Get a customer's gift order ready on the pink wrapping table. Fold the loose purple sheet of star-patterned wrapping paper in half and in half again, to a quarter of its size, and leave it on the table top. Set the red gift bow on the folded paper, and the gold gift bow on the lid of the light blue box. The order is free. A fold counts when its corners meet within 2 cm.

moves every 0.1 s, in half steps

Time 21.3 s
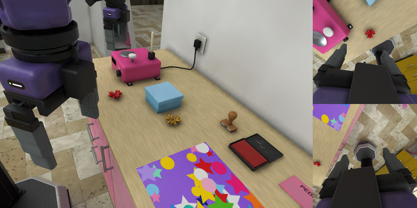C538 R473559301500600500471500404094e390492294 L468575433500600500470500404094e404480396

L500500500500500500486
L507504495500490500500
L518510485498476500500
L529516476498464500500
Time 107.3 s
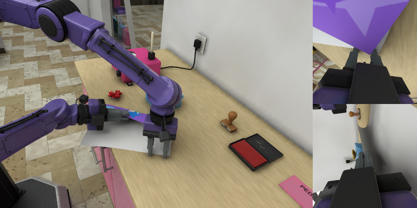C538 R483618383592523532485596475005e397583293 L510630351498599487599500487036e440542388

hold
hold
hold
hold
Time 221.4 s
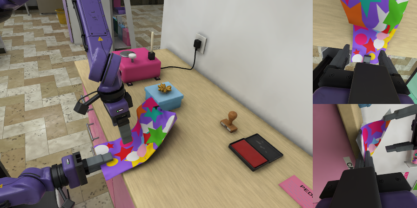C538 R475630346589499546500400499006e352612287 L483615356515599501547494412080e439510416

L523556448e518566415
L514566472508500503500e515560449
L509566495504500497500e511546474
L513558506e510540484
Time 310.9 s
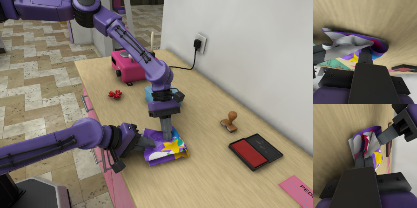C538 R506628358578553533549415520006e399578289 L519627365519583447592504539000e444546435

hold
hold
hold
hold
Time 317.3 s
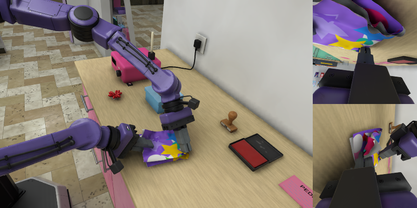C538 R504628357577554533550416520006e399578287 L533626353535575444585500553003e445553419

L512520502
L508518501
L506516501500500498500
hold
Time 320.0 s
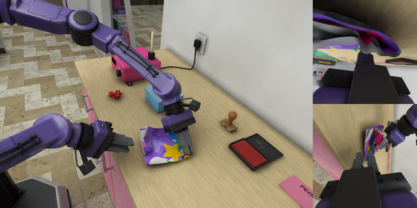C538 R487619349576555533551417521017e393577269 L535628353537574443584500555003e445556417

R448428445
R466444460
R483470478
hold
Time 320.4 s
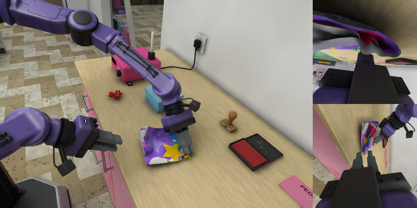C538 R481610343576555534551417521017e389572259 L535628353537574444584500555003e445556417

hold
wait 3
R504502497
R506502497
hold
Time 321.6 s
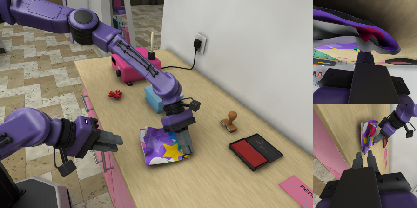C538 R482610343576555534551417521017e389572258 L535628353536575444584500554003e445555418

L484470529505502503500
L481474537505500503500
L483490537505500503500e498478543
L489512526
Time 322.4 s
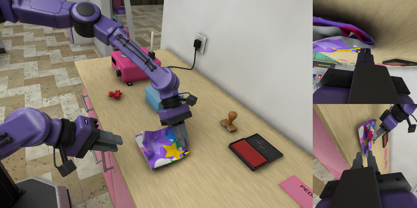C538 R481610343576555534551417521017e389572258 L532628359535577447584500554003e445551425

L500516502
L500498502
L497480506
L490448517504502501500
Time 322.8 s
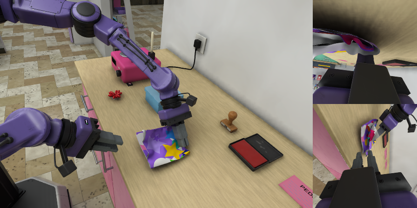C538 R482611343576556534551417521017e389572258 L532627360534577447584500554003e445551425

L478418533506504503500
L461402554511508507500e486410575
L445404572513510508500e478408586
L433420582516512510500e470422591
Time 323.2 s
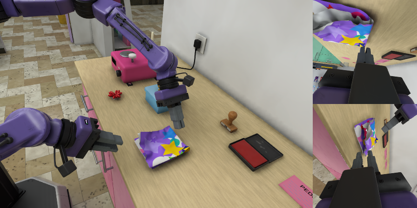C538 R482610343576555534551417521017e389572258 L526613368530581450586499551003e444538435

L429438583516512510500
L443462558511510509500
L466480533
hold
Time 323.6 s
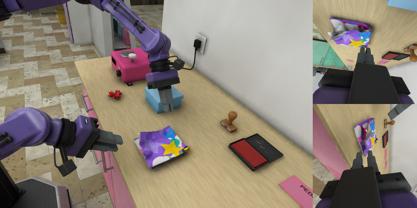C538 R482610343576555534551417521017e389572258 L517606378525585453588500547003e439530447

hold
hold
hold
hold
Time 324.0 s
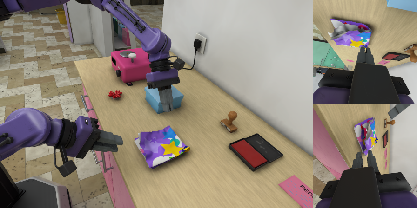C538 R482610343576556534551417521017e389572258 L517606378524585454588500547003e439529447

hold
L496498501
hold
hold
hold
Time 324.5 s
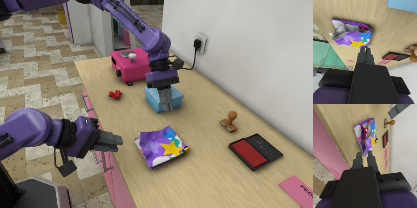C538 R482610343576556534551417521017e389572258 L517606378524585454588500547003e439529447

hold
hold
R516512502500486500517 L493500491502498502500
R531522506500472500500 L485500480505494503500
R546530508500460498500 L478498471506492503500e504464471
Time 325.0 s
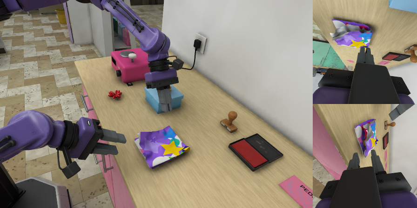C538 R483612343574556538550417524034e389571259 L516606377524586454588500547003e439528447

R547530508502458498500 L477498467506492503500e503454463
R543528506502460498500 L476500471506494503500e502452459
R539524503502464498500e536456523 L480500474506494503500e501458462
R537518505502470498500 L481500478505494503500e501462462
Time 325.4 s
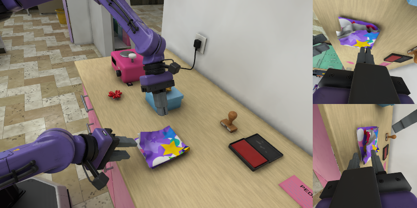C538 R490617345564555554543417534034e395565262 L512606372524588459586500551003e439521441

R538516511502480498500 L481500476505494503500e498462458
R537516521 L478498471506492503500e497458452
R534516528 L476498469507492505500e497458446
R530514528 L473498467507492505500e494458442
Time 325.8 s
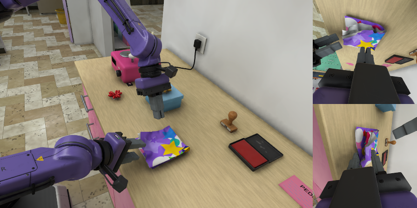C538 R497620347559554560539416537034e398565268 L509606367524589462584500554003e439515434

R528512526 L474500469507492505500e491460439
R526510525 L476500469506492503500e489462437
R523510523 L476500469506492503500e489466437
R521512521 L475498467506492503500e487468435
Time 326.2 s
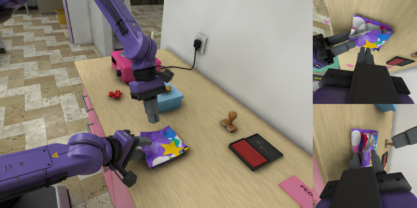C538 R501622351559554560539416538034e401567275 L505606362524591466581500558003e438509424

R519516520 L473498467507492505500e485470435
R519516518 L476498471506492503500e484474440
R514516512 L483500480e488482457
R507516507500500500491
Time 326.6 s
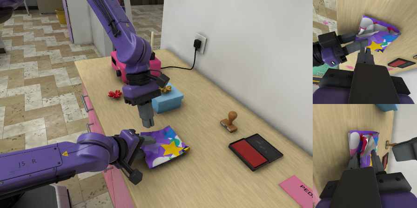C538 R504624354559554560539416537034e402570281 L501606358523593471579500562003e435504414

R502514502
R498512498500500500491
R495512495
R493512493500502500484
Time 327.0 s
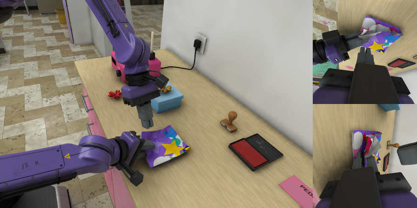C538 R504626355559554560539416537016e401571282 L501606357523593471579500562003e435504413

R493512493
R495510495
hold
R498504498
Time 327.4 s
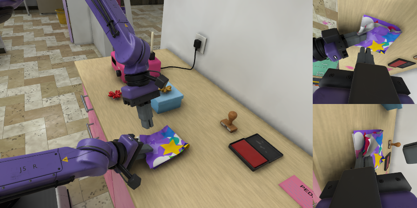C538 R503628354560554559539416537006e401572281 L501606357523593471579500562003e435504413

hold
hold
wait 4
L502500498
hold
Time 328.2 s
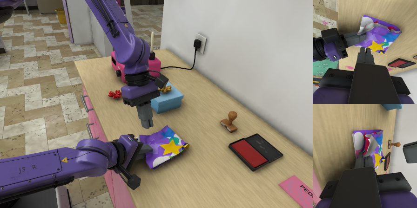C538 R503628353560554559539416537006e401572281 L501606357523593471579500562003e435504413

hold
hold
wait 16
R500504502498498500500 L500520498502500502500
R498506502 L499540496503500504500e508520473
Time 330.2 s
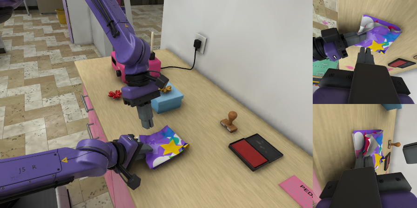C538 R503628353560554559539416537006e401572281 L501606357523593471579500562003e435504413

L497556496505500505500e511526462
L497554496e509524460
L488544502500502500500e503510475
L477532511495500497500e495496493
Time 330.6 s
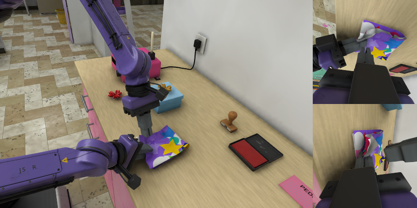C538 R503628353560554559538416538006e401572281 L501615356521594473579500562003e437508407

L468524515489500491500e494486513
R498506502500500502500 L468524515484500488500e498488527
R500506502503502506500 L471526508482500486500
R500504502507506509500 L476526501480500485500
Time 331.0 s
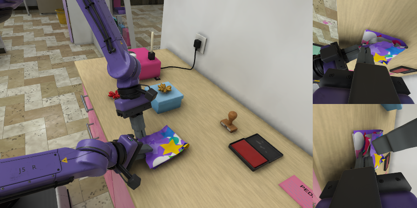C538 R503628353560554559539416537006e401572282 L496619358526590466579500562003e436506410

R502504500512510514500 L481524495480500485500
R502504500515514518500 L486522490480500485500
R504502499519518520500 L492518489480500485500
R504502499519520522500 L496516484480500485500
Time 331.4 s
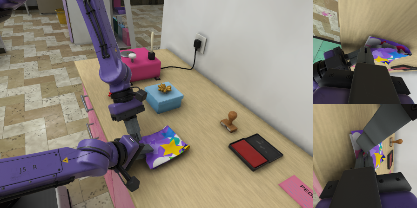C538 R503628353560554559547417528006e401572282 L493622357534583457579500562003e439510418

R504502499521520523500 L502514484482500486500
R504502499521518523500 L504512483484500488500
R504504499517514518500 L504508487489500491500
R502504500 L503504494
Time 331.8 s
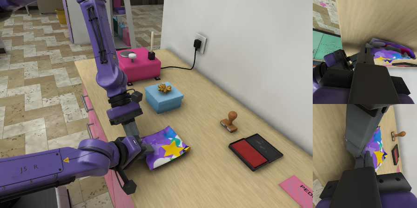C538 R504627353560554559559420514006e401572282 L493624355540577449579500562003e441516424

R498506502496498499500 L500494502
R496506503486488490500 L495484511
R494508503479482481500 L491468521
R494508503477478477500 L484452530
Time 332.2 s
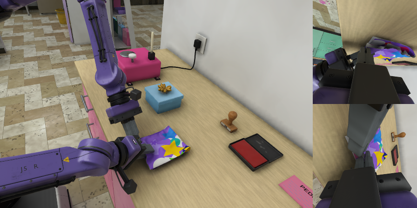C538 R504627353559554559555419519006e401572282 L493622356540576448579500562003e440515427

R494508503474476475500 L481436537
R494508503475476477500 L481430537
R496508503481482482500 L488446528
hold
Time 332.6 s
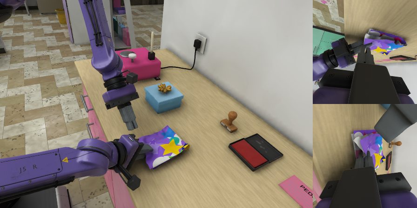C538 R503628354559554560541416536006e401572282 L490612362541575448579500562003e435506432

L499490504
hold
hold
hold
hold
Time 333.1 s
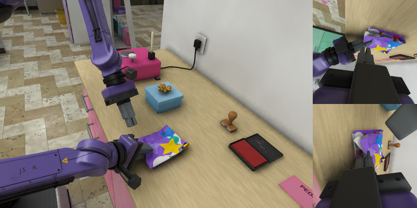C538 R503628354560554560538416538006e401573282 L489611362540576448579500562003e434505433

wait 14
R500506500498500502510 L502500502
R500502502498500502508 L515500506505502503500
R501498504498500502518 L530500512507506505500
R503492504 L543498516511508509500
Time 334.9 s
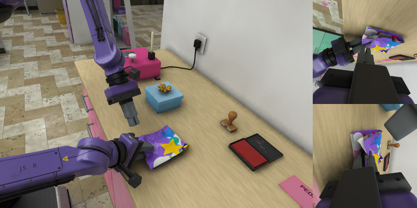C538 R503626354560554560538416538022e401572282 L492610363538577449580500560003e434505433

R503494504498500502514 L547498518511508509500
R505498503 L549498517513508508500
R502498502 L547500518513508508500
R497492496 L547500518513510508500
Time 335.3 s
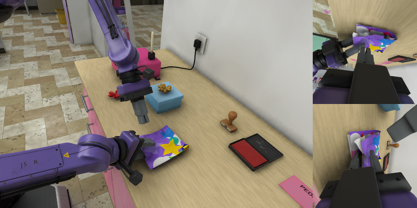C538 R504626354559555559539416538028e402571282 L499610366532582453583500556003e435506430

R488488489 L547498520513510508500
R479482481 L547498520511508509500e513522490
R472482474 L543496518511508507500e513522490
R465482466 L530496512509506505500e509518495
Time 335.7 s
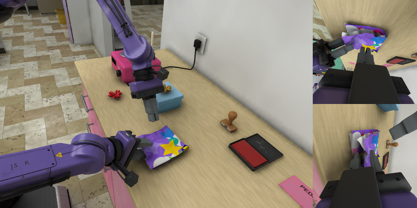C538 R501623351559555559539416538028e401568277 L507610369526587457585500552003e437509428

R461482463
R454474458
R447468451e473456423
R442458447e467452420 L500500500
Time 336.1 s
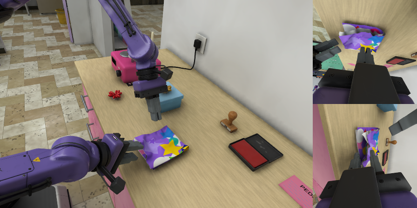C538 R493619344559555559539416538028e398563266 L508610370525588458586500551003e438510428

R444454447e463454424
R459462463e471472448
hold
R491492495
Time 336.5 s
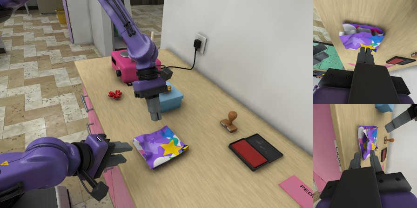C538 R487613338559555559539416538028e393558256 L508610370525588458586500551003e438510428

hold
hold
hold
hold
R498500500
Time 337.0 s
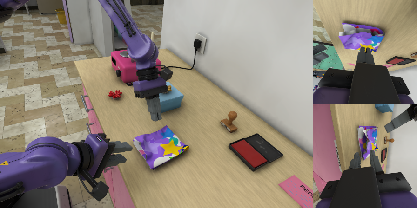C538 R487613339559555559539416538028e393558256 L508610370525588458586500551003e438510428

R496498501
hold
hold
hold
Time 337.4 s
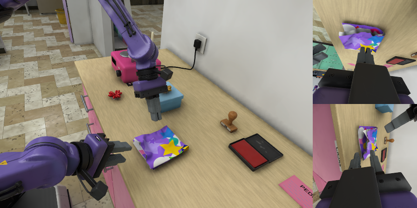C538 R487613339559555559539416538028e392557255 L508610370525588458586500551003e438510428

hold
R492496487 L478472527506500503540
R484494474 L457446556513502508540
R476490461 L435426584520502511540
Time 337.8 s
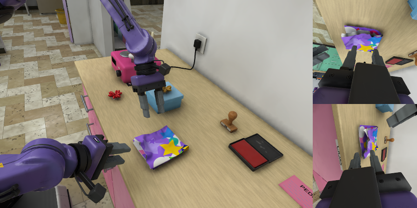C538 R486613336559555559540416538028e391557254 L505606374523590462586500551044e436506429

R472488457 L422426596522504513537
R472488457 L415442603524504513500
R476490461 L414462609524504513500
R484494472 L413480615524504515500e434446533
